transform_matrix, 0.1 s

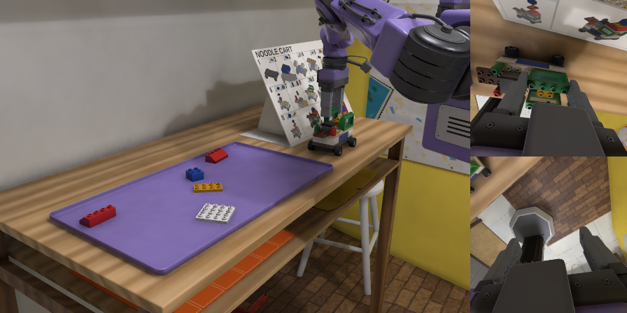R 401 -257 303, 0 0 -100, 0 -100 0, 94. L 588 -24 103, 0 0 -100, 41 -91 0, 63. Camera -408 861 424, 82 -47 -34, -49 -87 0
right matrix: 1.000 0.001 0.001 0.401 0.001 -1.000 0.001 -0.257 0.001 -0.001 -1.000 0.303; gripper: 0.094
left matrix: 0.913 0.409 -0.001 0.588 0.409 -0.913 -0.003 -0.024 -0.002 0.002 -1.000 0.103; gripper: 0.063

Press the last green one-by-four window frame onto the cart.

left matrix: 0.913 0.409 0.000 0.587 0.409 -0.913 -0.003 -0.024 -0.002 0.003 -1.000 0.100; gripper: 0.053
